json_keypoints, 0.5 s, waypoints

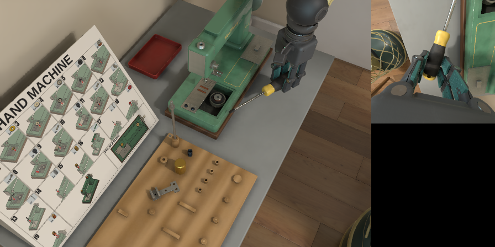R 682 -110 82, -1 0 -100, 77 -64 -1, 32. Base. Camera 727 605 840, 17 -54 -82, -96 -29 -1
{"arm": {"points": [682.9, -110.6, 202.3, 661.7, -93.4, 82.6, 702.0, -127.0, 82.1]}, "base": [0.0, 0.0, 0.000]}

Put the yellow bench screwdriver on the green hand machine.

{"arm": {"points": [672.4, -105.9, 213.7, 667.8, -85.4, 93.9, 674.7, -124.7, 93.6]}}
